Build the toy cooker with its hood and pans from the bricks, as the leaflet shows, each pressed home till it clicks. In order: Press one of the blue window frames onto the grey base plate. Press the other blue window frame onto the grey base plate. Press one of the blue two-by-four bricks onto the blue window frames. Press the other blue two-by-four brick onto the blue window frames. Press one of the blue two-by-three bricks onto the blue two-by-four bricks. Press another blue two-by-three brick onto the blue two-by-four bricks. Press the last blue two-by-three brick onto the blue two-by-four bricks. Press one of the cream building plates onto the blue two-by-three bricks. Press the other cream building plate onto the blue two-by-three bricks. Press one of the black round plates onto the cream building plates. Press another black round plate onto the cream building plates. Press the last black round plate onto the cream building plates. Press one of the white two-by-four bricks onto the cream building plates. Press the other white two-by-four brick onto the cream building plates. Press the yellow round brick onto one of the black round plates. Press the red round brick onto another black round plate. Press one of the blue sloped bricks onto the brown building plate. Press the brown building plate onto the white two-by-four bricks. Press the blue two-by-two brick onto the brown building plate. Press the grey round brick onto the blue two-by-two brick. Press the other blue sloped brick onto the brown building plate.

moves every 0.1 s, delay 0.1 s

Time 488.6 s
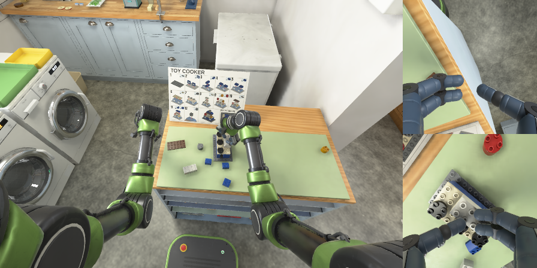C556 R531691372501600502571501429011t500486629i512514631m488514630e552651274 L436692376501600499418501557018t500518629i512483630m488483630e447652281

hold
hold
R500500499500501500500
hold
hold
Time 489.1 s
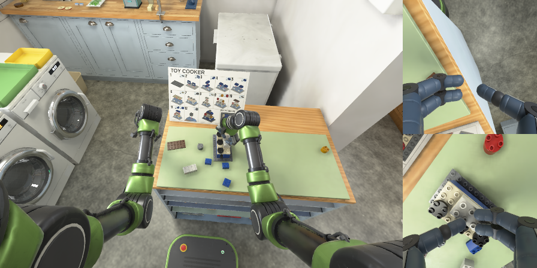C556 R531691372501600502570501429011t500486629i512514631m488514630e552651274 L436692376501600499418501557018t500518629i512483630m488483630e447652281

R500500498
R500501498
hold
R500501499
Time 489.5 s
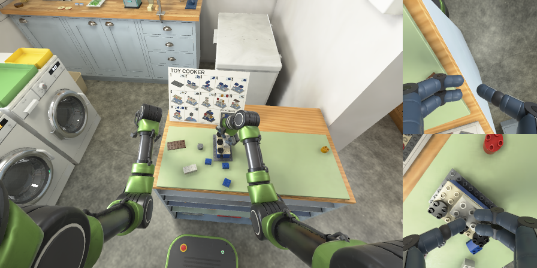C556 R531691372501600502570501429011t500486629i512514631m488514630e552651273 L436692376501600499418501557018t500518629i512483630m488483630e447652281

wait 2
R500503499t500504498i500498498m500498499
R500506499499500499500
R500509499498500499500
R500512499497500499500
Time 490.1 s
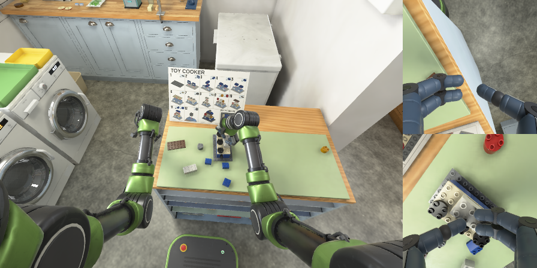C556 R530692373501600501570500429011t500487628i512515631m488515630e552651275 L436692376501600499418501557018t500518629i512483630m488483630e447652281

R501515499497500499500
R501518498497500499500t500502500i500496499m500496500
R502516498
hold
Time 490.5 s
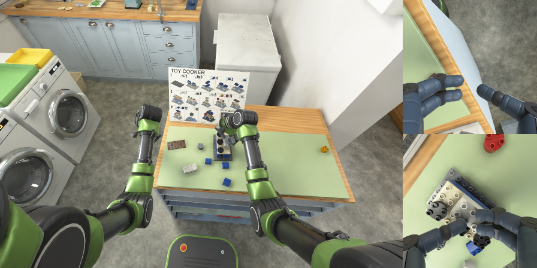C555 R531693373502600499570498429011t500487627i512516630m488516629e552650277 L436692377501600499418501557018t500518629i512483630m488483630e447652282

L501500501
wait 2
R502511498
R502506498500500501500i500497500m500497500
R502503498501500502500t500501500i500499500m500499500
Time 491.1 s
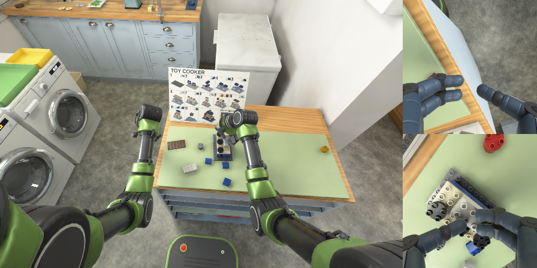C555 R531693374502600499570497429011t500487627i512515630m488515629e552650277 L436692377501600499418501557018t500518629i512483630m488483630e447652283

R502500497t500499500i500501500m500501500
R501498497t500498500i500502500m500502500
R501496498501500501500t500499500
R501493498i500501500
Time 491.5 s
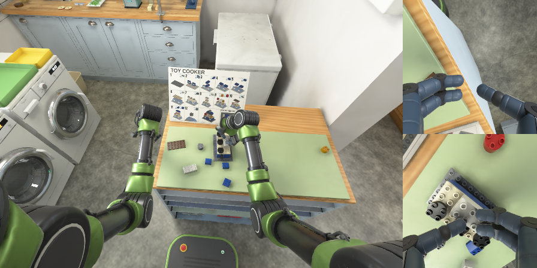C556 R531693372501600499570499429013t500486627i512516630m488516629e552650275 L436692376501600499418501557018t500518629i512483630m488483630e447652281

R500490498t500499500
R500485498t500497502m500500501
R500481499t500497502
R500484500t500497502m500500501
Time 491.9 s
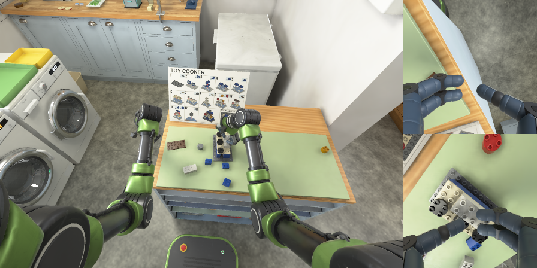C556 R531689372500600500570500429016t500484628i512517630m488517630e552650275 L436692376501600499418501557018t500518629i512483630m488483630e447652281

hold
hold
hold
hold
R501500499 L500500499
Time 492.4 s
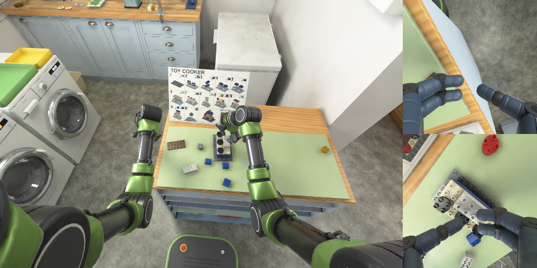C556 R531686372500600500570500429018t500482629i512517630m488517631e552650275 L436692376501600499418501557018t500518629i512483630m488483630e447652281

Re500495500 Le500495500
Re500490499 Le500489499
R500500499e500484498 Le500484498
R500500498e500482498 Le500482498
Re500483498 Le500483499
